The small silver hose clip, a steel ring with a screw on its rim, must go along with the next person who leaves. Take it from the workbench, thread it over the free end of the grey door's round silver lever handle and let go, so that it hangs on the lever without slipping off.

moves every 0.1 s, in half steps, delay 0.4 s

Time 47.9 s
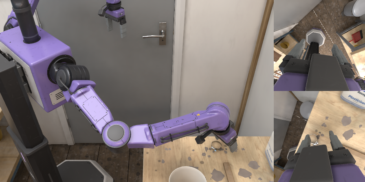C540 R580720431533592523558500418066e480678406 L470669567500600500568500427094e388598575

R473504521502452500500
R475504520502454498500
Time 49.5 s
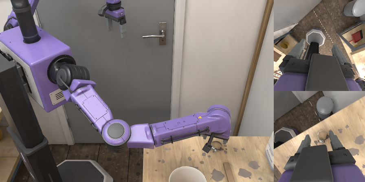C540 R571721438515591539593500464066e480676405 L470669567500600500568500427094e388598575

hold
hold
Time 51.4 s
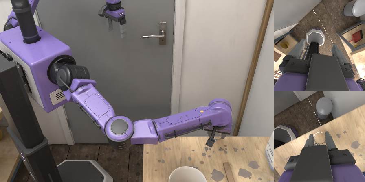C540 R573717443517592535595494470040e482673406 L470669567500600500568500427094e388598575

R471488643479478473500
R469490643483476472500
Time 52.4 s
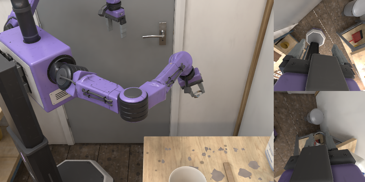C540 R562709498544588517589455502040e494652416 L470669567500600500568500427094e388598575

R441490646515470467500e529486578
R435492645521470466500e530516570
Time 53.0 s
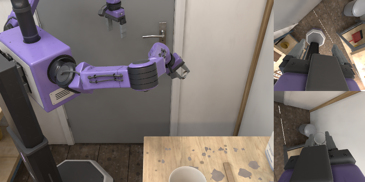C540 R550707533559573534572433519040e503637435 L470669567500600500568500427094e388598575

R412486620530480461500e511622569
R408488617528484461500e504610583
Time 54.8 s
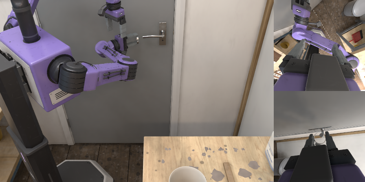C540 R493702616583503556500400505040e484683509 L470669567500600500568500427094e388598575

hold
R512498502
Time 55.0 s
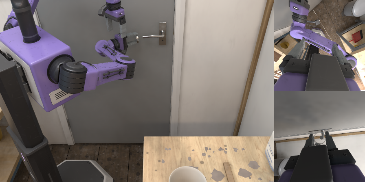C540 R493703617583503556500400506040e481683511 L470669567500600500568500427094e388598575

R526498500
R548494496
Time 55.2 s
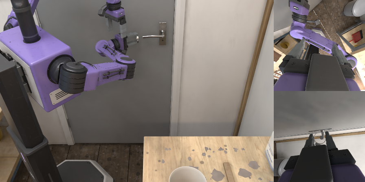C540 R494703617583503556500400506040e481683511 L470669567500600500568500427094e388598575

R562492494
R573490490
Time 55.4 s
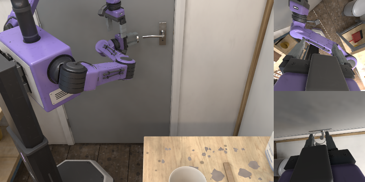C540 R494703617583503556500400506040e481683512 L470669567500600500568500427094e388598575

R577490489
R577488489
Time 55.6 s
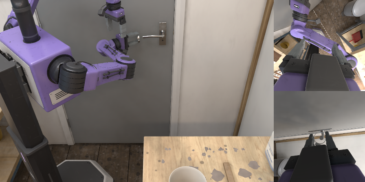C540 R496702618583503556500400506040e482683511 L470669567500600500568500427094e388598575

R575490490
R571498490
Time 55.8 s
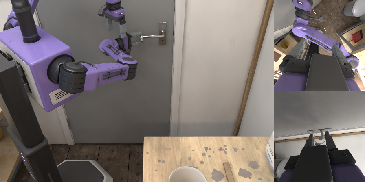C540 R501702617583503556500400506040e483683510 L470669567500600500568500427094e388598575

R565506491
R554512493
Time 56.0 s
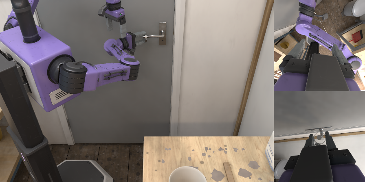C540 R507701616583503556500400506040e486682508 L470669567500600500568500427094e388598575

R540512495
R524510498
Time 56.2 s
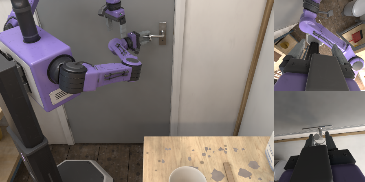C540 R513700615583503556500400506040e488681506 L470669567500600500568500427094e388598575

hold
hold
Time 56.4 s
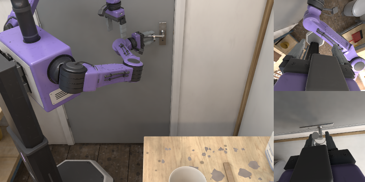C540 R519701615583503556500400506040e489681504 L470669567500600500568500427094e388598575

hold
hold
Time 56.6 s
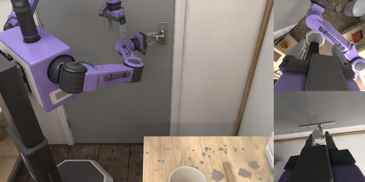C540 R522702615583503556500400506040e490681503 L470669567500600500568500427094e388598575

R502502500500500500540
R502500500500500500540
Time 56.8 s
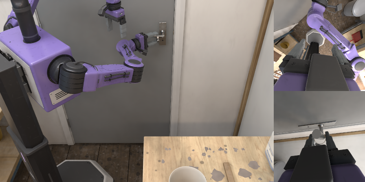C540 R523702615583503556500400506040e490682503 L470669567500600500568500427094e388598575

R500500500500500500540
R498498500500500500518
hold
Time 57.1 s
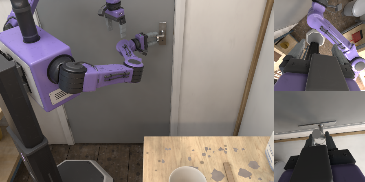C540 R523702615583503556500400506040e490682503 L470669567500600500568500427094e388598575

hold
R498500498
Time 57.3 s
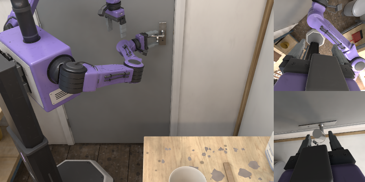C540 R523702614583503556500400506076e490682503 L470669567500600500568500427094e388598575

R487498492
R470498481
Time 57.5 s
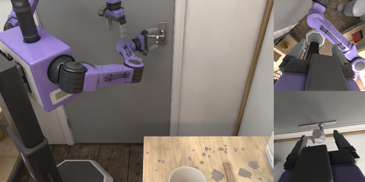C540 R523702614583503556500400506094e490682503 L470669567500600500568500427094e388598575

R441496461e514506477
R418494447e517508471
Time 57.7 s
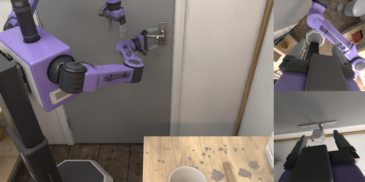C540 R523702614583503556500400506094e490682503 L470669567500600500568500427094e388598575

R407496440
R414496443
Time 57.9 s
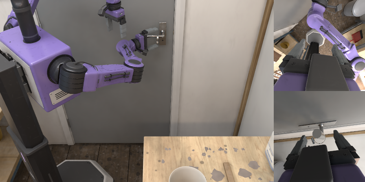C540 R522702614583503556500400506094e490682503 L470669567500600500568500427094e388598575

R441498461
hold
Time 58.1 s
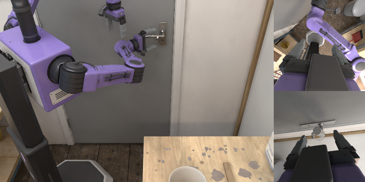C540 R519702612583503556500400506094e491682501 L470669567500600500568500427094e388598575

R489500494
R498500498
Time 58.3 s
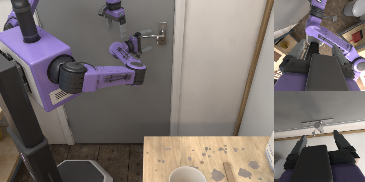C540 R511701607583503556500400506094e493682499 L470669567500600500568500427094e388598575

hold
hold
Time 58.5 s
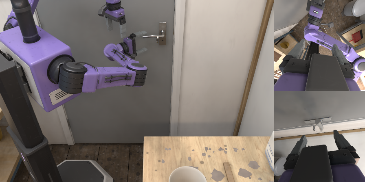C540 R505701603583503556500400506094e494683497 L470669567500600500568500427094e388598575

hold
hold
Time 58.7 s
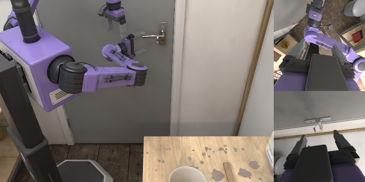C540 R504701602583503556500400506094e494682497 L470669567500600500568500427094e388598575

hold
hold
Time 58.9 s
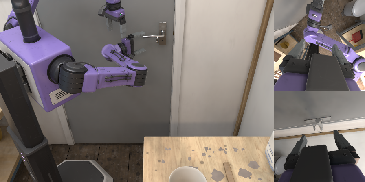C540 R504701602583503556500400506094e494682497 L470669567500600500568500427094e388598575

hold
hold
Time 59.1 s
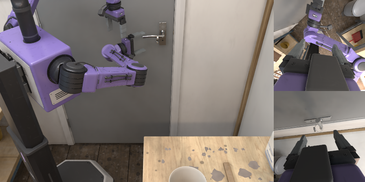C540 R504701602583503556500400506094e494682497 L470669567500600500568500427094e388598575

hold
hold
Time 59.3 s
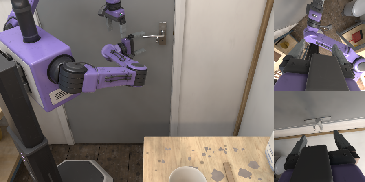C540 R504701602583503556500400506094e494682497 L470669567500600500568500427094e388598575

hold
hold
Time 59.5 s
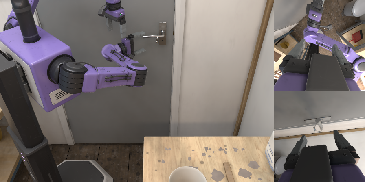C540 R504701602583503556500400506094e494682497 L470669567500600500568500427094e388598575

hold
hold
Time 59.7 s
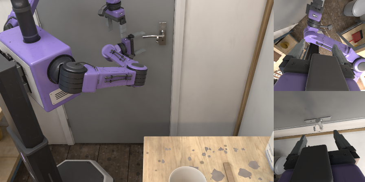C540 R504701602583503556500400506094e494682497 L470669567500600500568500427094e388598575

hold
hold
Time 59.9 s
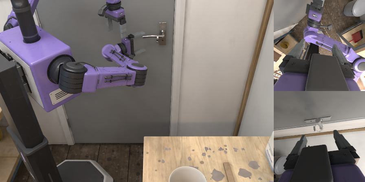C540 R504701602583503556500400506094e494683497 L470669567500600500568500427094e388598575

hold
hold
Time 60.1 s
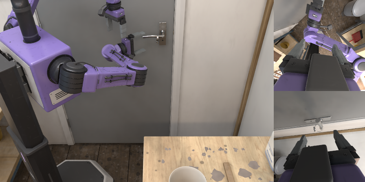C540 R504701602583503556500400506094e494683497 L470669567500600500568500427094e388598575

hold
hold
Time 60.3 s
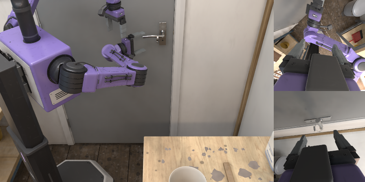C540 R504701602583503556500400506094e494683497 L470669567500600500568500427094e388598575

hold
hold
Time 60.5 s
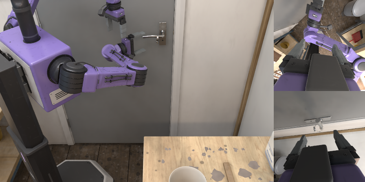C540 R504701602583503556500400506094e494682497 L470669567500600500568500427094e388598575

hold
hold
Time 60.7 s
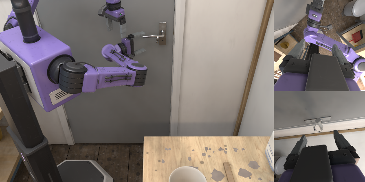C540 R504701602583503556500400506094e494682497 L470669567500600500568500427094e388598575

hold
hold
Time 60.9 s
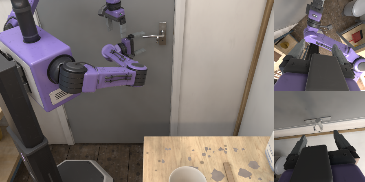C540 R504701602583503556500400506094e494683497 L470669567500600500568500427094e388598575

hold
hold
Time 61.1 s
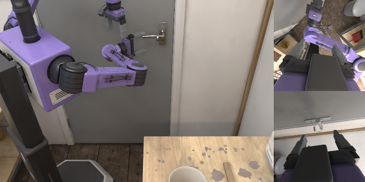C540 R504701602583503556500400506094e494682497 L470669567500600500568500427094e388598575

hold
hold
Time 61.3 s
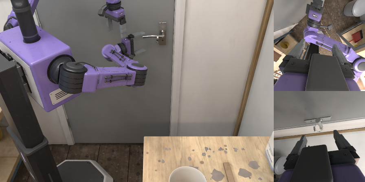C540 R504701602583503556500400506094e494683497 L470669567500600500568500427094e388598575

done
